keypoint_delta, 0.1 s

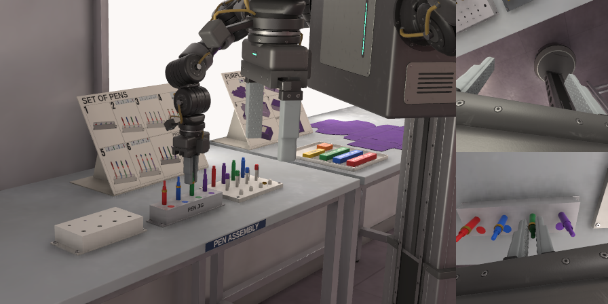R -82 517 1736, 0 100 0, 50 0 87, 12. L 58 194 836, 0 100 0, -29 0 96, 110. Base. Camera 1465, 1 25 97, 100 -3 0

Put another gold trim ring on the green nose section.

R500500499493500489507500515 L500500500 B500500500
